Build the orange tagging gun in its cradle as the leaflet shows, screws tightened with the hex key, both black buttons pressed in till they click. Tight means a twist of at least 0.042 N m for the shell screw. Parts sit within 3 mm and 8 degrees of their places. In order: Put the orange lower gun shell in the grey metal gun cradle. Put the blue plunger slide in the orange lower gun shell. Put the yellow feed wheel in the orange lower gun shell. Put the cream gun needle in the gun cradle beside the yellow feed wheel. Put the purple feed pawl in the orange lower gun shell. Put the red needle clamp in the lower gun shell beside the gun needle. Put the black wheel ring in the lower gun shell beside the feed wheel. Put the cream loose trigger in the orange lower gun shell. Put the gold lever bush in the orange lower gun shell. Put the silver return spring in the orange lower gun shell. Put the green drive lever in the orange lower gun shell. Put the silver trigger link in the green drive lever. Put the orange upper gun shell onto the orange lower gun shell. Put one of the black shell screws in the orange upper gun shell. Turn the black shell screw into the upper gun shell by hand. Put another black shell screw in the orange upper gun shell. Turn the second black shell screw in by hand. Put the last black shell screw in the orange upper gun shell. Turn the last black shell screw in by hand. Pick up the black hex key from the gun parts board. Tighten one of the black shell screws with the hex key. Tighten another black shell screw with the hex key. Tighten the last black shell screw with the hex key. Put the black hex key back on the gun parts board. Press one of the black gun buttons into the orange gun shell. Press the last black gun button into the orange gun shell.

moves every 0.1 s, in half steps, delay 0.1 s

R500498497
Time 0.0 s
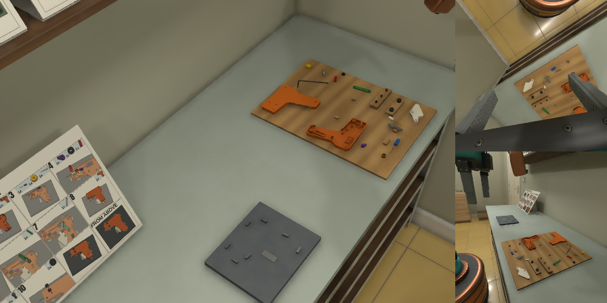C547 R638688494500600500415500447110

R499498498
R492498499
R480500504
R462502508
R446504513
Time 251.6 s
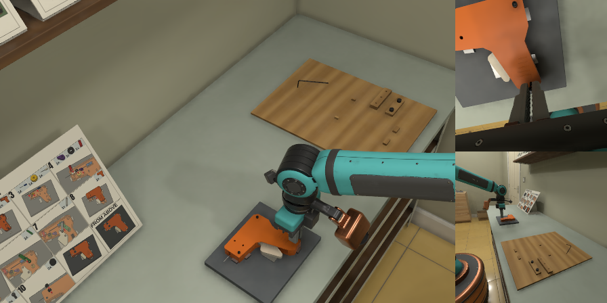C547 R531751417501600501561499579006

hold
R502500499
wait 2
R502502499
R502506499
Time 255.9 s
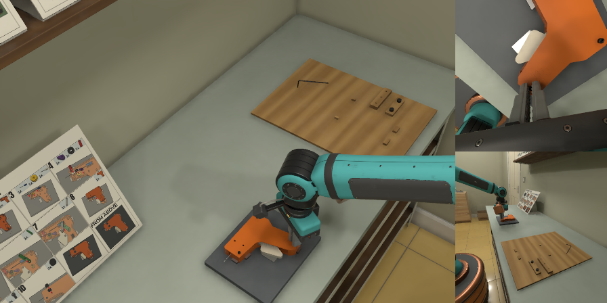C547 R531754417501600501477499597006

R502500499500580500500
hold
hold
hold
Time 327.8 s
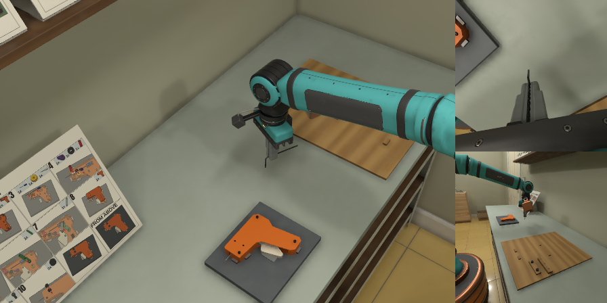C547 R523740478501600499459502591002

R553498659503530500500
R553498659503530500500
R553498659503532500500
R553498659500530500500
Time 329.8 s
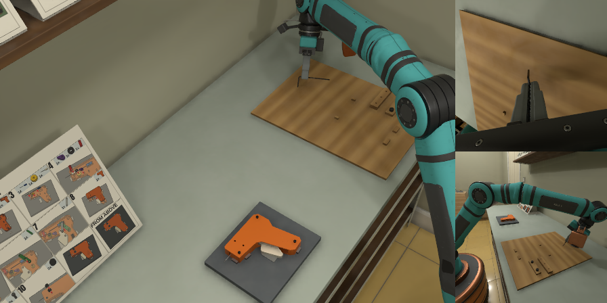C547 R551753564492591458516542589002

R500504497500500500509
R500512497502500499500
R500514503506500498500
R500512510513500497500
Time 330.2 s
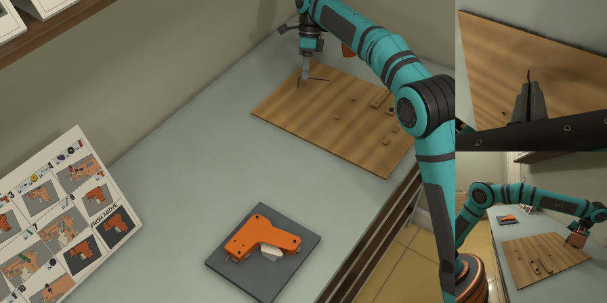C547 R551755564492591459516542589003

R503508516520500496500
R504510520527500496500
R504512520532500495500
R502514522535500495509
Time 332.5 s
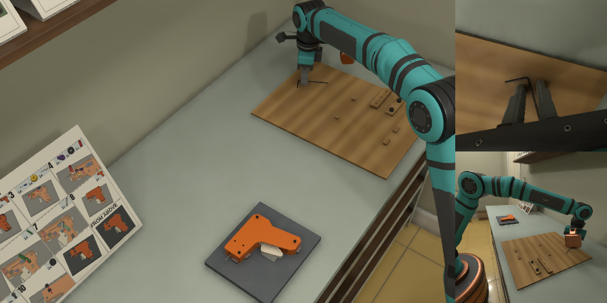C547 R552762572500600500518500598014

R499494498
R499488498
R500478497
R500468497
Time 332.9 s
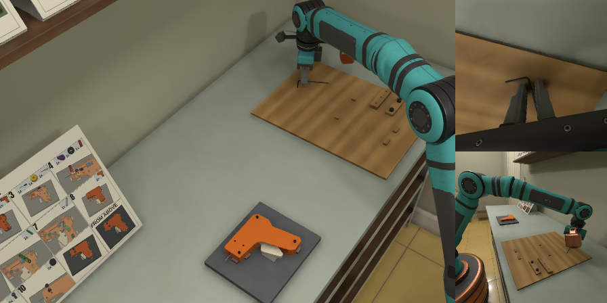C547 R552761572500600500518500598014

R505448493500494500500
R512424490500484500500
R538414474500468500507
R574422452500454500500
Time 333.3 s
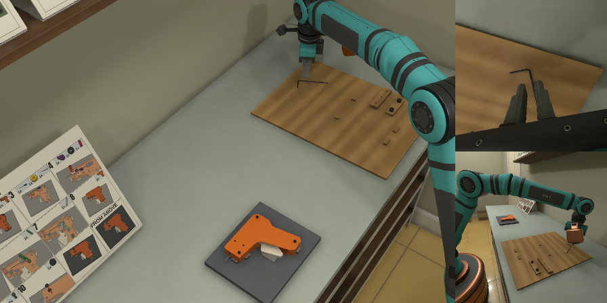C547 R554750571500600500510500599022

R606448431500444500500
R624472418500442500500
R631488413500440500500
R632496412500440500500
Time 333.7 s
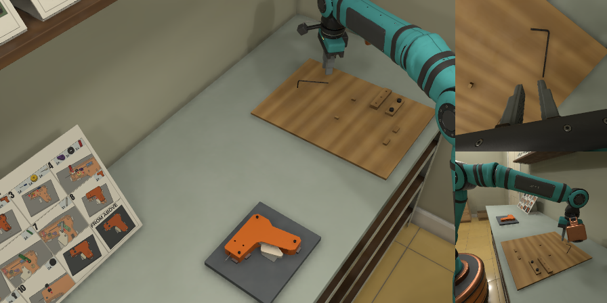C547 R572744559500600500478500598021

R634496411500440500500
R634496411499440498500
R631500413500440497500
R626508417500442497500
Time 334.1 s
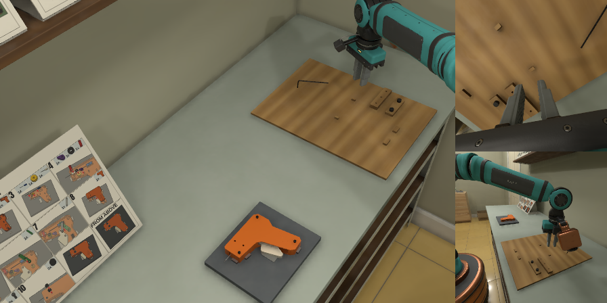C547 R594744544499600500446500584021

R611522427502448499500
R588540440500454500500
R558550460500464500500
R529550479499476498500
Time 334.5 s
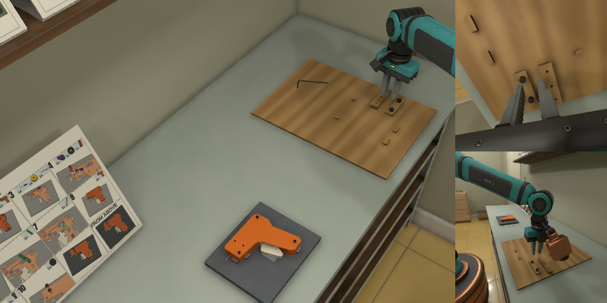C547 R610750534499600500425499566021

R511538491
R502520496502494499500
R500506497
hold
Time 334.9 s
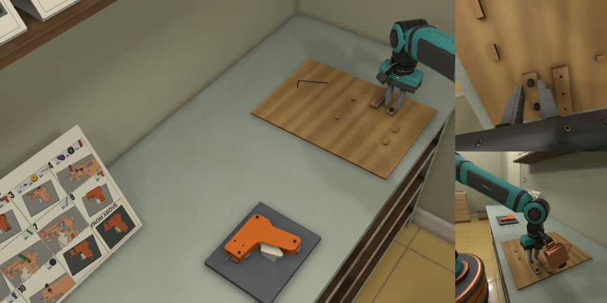C547 R612755533500600500421500561021

hold
hold
R499508498
R497518497
R497522497
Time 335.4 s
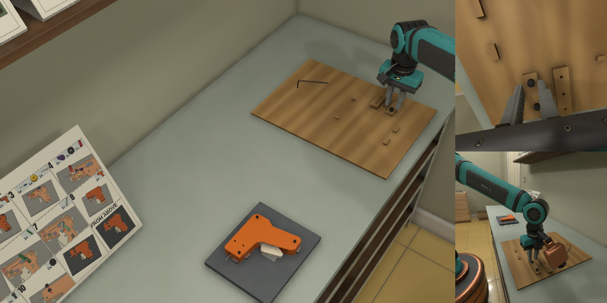C547 R612756533500600500421500561021

R497516497
R500508497
R500502497
R500500497
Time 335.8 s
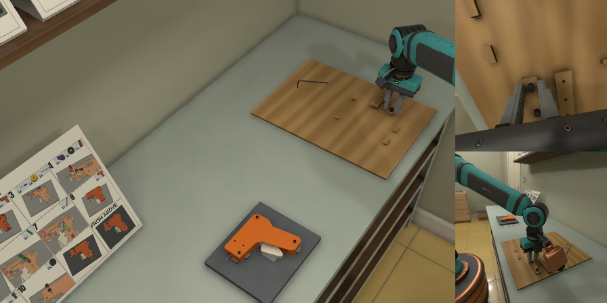C547 R612759533500600500421500561021

hold
hold
hold
R499498498500502500488
hold
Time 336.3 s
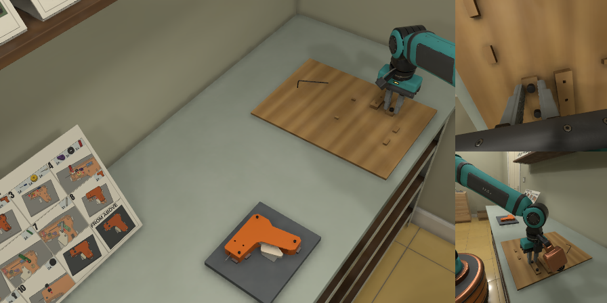C547 R612759533500600500421500561012

hold
hold
R500494497500498500497
R500490497500498500497
R500482497500500500497
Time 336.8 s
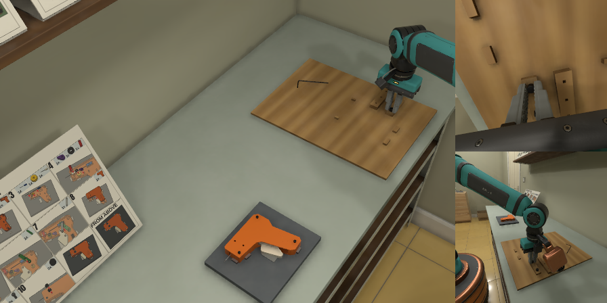C547 R612759533500600500421500561012

R499476498
R499472498
R499472498
R500478497
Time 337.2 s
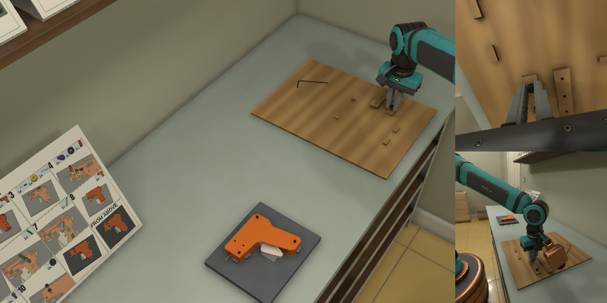C547 R612756533500600500421500562012

hold
R500492497
hold
hold
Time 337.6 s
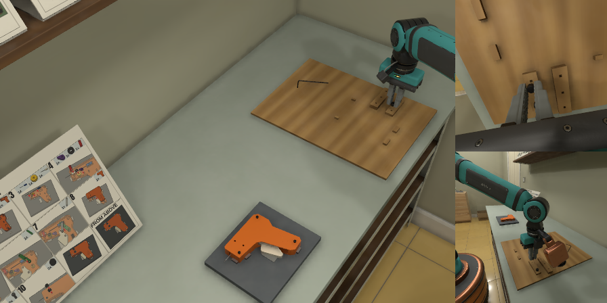C547 R612754533500600500421500562012

R495474494500494500500
R487452485500488500500
R459440456500480500500
R426446423500474500500
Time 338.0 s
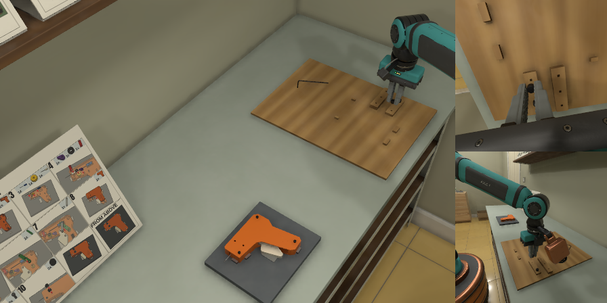C547 R610748531500600500418500557012

R398464398500468500500
R385480385500466500500
R381490381500464500500
R380496376500464500500
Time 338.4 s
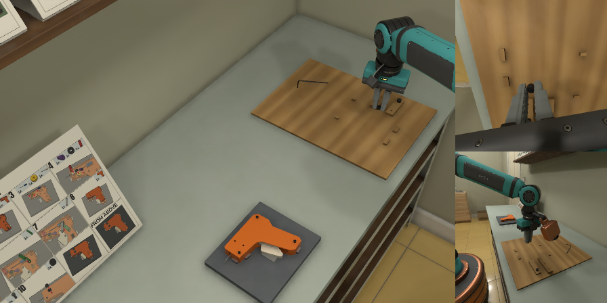C547 R590744512501600500408501539012

R380498376498464501500
R380498376500466503500
R381498378500466503500
R380498376500466503500
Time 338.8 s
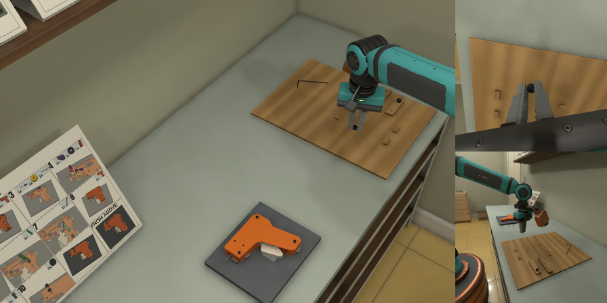C547 R570744492500600500402500520012

R378498378498464501500
R378500378498464501500
R379500379498464501500
R381498378498466501500
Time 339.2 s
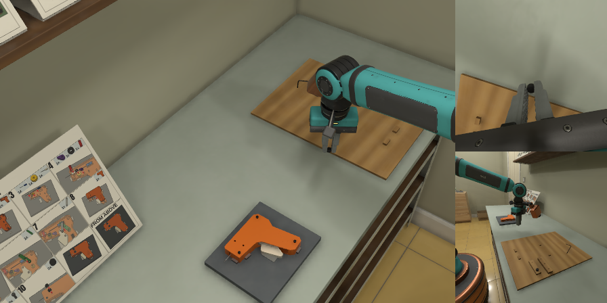C547 R553744474501600500400501502012

R381498378498466501500
R381498378498466501500
R378498378500466503500
R378500378500464503500
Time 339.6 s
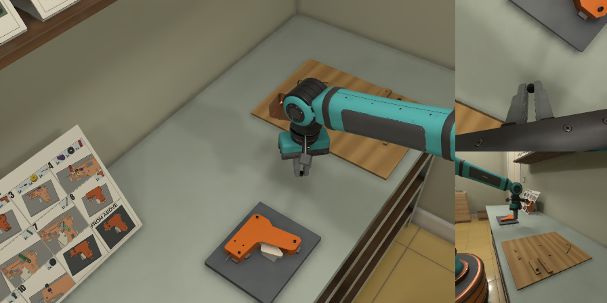C547 R533744455501600501402501482012

R378500378497464503500
R379500379497464503500
R384500381497466503500
R387502385498468501500
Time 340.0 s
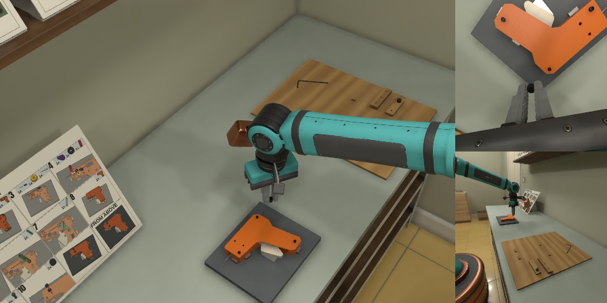C547 R513744435500600500407501462012

R399510397498472501500
R416520414498476501500
R444532442498482501500
R469534469498488501500
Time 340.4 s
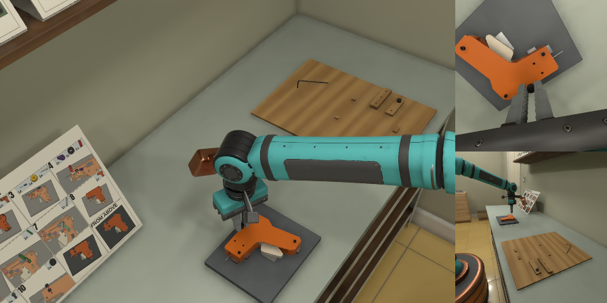C547 R498747420501600501414501449012

R489526486
hold
R500502497
R502498499500500503500
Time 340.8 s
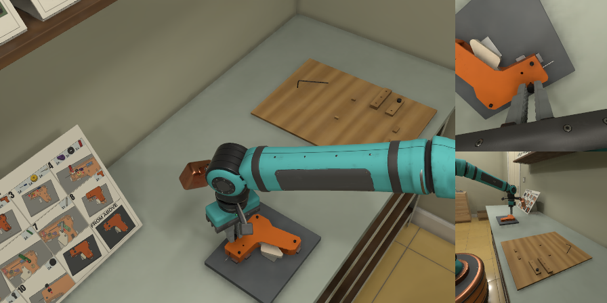C547 R496750418500600500415500447012

hold
hold
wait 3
R504498502
hold
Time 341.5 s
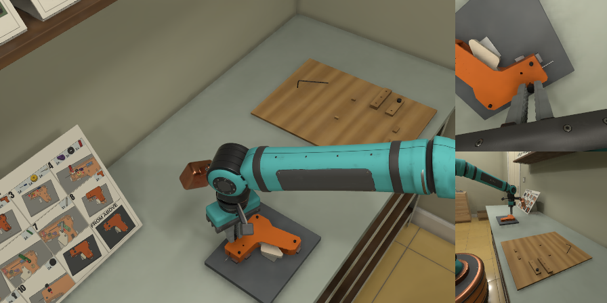C547 R496750418500600500415500447012

hold
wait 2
R503500500
R503504500
R503506500
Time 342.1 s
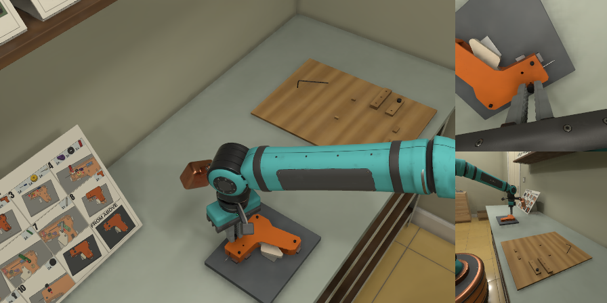C547 R497751419500600500415500447012

R503508500
R502508499
R502508499
hold
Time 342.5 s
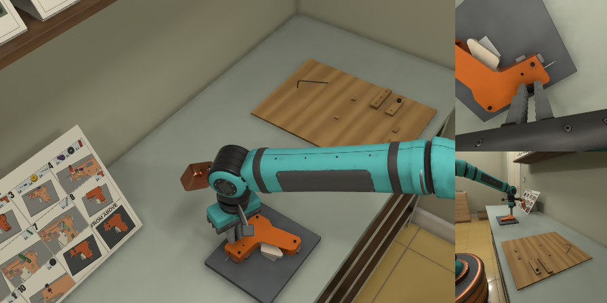C547 R497753419500600500415500447012

hold
R503498500
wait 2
R502500499
R502504499
R502506499
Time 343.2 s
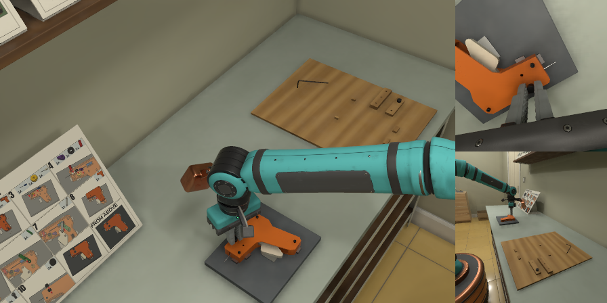C547 R497753419500600500415500447012

R503506500
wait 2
R503502500
R503500500500500500505
hold
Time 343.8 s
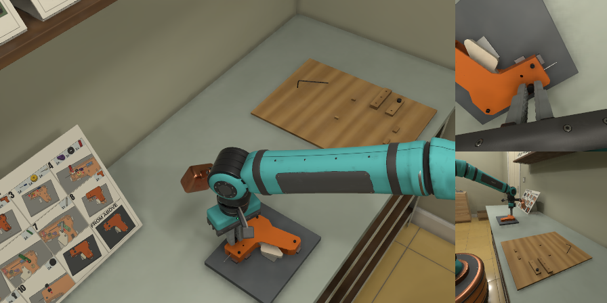C547 R497754419499600500415499447012

hold
hold
hold
R502494499
R502488499
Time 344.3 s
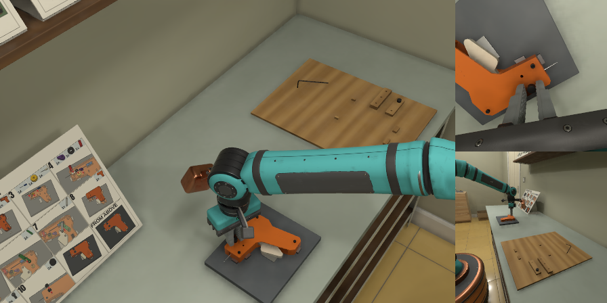C547 R497754419499600500415499447017

R502478499
R507468502
R522454518
R544448541500500500505
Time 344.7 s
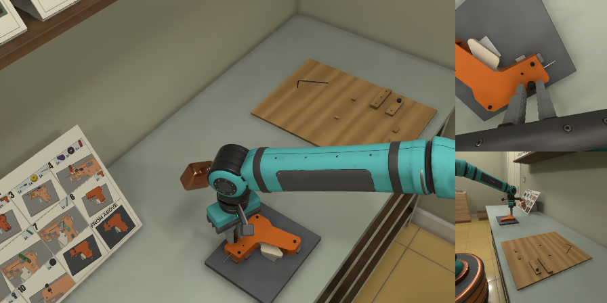C547 R497750419499600500415499447017

R573456572
R596472597
R612486610
R618494615
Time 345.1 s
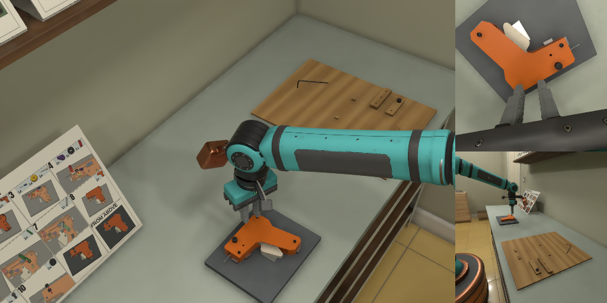C547 R513744435499600499415499447022

R620496617
R618498618
R618500618
R618498618
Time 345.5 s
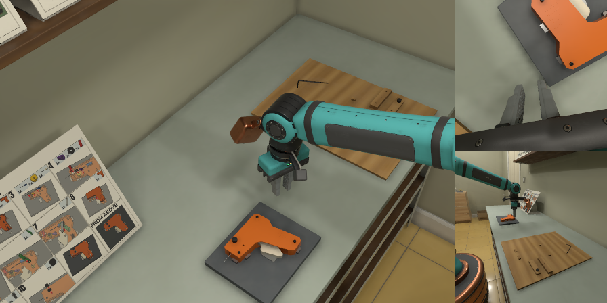C547 R530744452499600499415499447022

R618498618
R618498618
R618500618
R618500618
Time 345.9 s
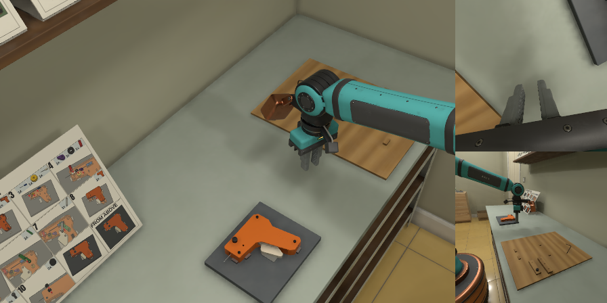C547 R549744471499600499415498447022

R620500617
R618498618
R618498618
R618498618
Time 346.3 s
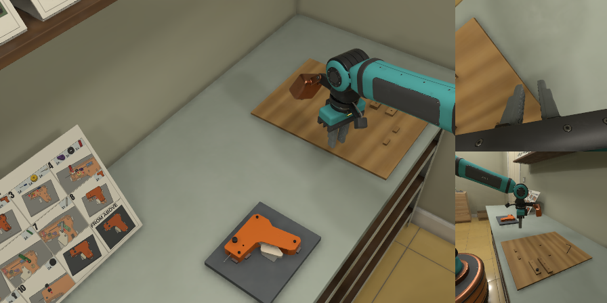C547 R568744491499600499415498447022

R618500618
R618498618
R618500618
R618498618
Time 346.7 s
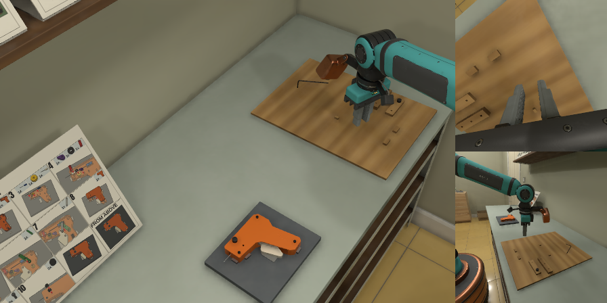C547 R587744510499600499415498447022

R618500618
R618500618
R614506616
R608512608
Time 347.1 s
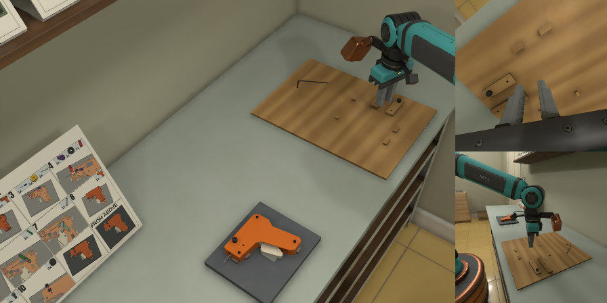C547 R606744529499600499415498447022

R589530590
R569546568
R540554539
R518548519
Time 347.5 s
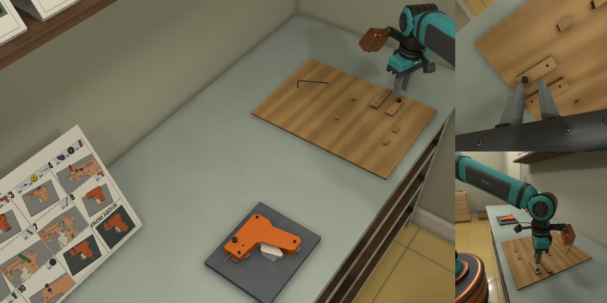C547 R619751542499600499415499447022

R504530505
R502514499
hold
hold
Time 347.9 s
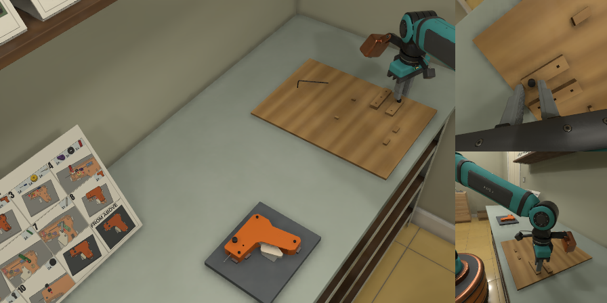C547 R620755543499600500415499447022

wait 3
R497496497
R496496495
hold
R497498497
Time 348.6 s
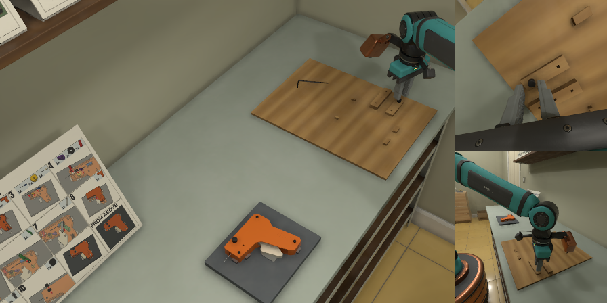C547 R619755543499600500415499447022

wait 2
R499508498
R500516497
R500520497
R500516497
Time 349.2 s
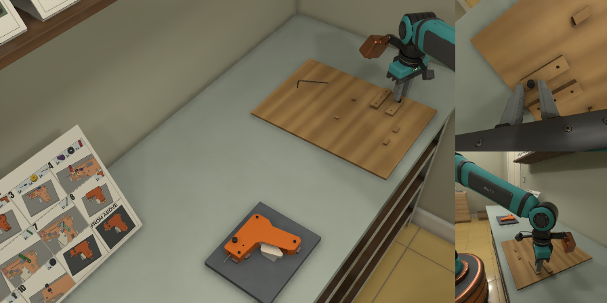C547 R619757543499600500415499447022

R500508497502502499500
R499504498
hold
R497498497500500500500
